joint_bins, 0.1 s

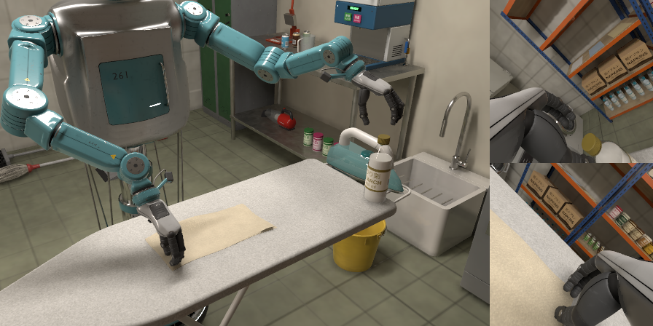R joints 72 23 -104 71 31 -44 79, 589 -127 897, 7 1 -100, 100 6 7, 25, tips 15 26 124, 21 66 125, 4 67 126. L joints 54 38 -17 68 24 -65 20, 655 479 1124, 24 9 -97, -91 -34 -25, 60, tips 15 -9 125, 21 -84 125, 4 -84 125. Torso joints 425. Camera 1356 -431 1564, -74 49 -46, 56 83 0

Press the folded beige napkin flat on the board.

129 129 128 130 129 127 127 66 128 129 128 128 128 128 128 128 128 128 128 128 128 128 128 128 160 128 128 128 128 128 128 128 128 128 128
